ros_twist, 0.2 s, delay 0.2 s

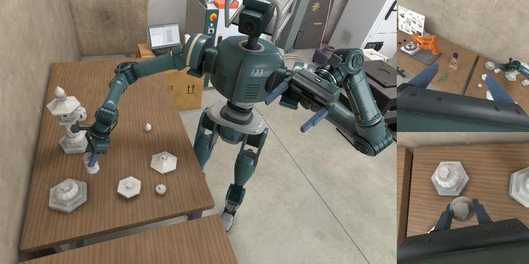R 553 -417 970, 37 -24 -90, -55 -84 0, 46. L 435 199 1386, 74 -45 -50, -52 -85 0, 110. Base. Camera 995 170 1770, -69 -24 -69, -41 90 10

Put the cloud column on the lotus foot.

right_twist: {linear: {x: 0.190, y: -0.044, z: 0.054}, angular: {x: -0.02, y: -0.01, z: 0.48}}
right_gripper: {position: 0.036}
left_twist: {linear: {x: 0.000, y: 0.000, z: 0.000}, angular: {x: 0.00, y: 0.00, z: 0.00}}
left_gripper: {position: 0.110}
cmd_vel: {linear: {x: 0.000, y: 0.000}, angular: {z: 0.00}}
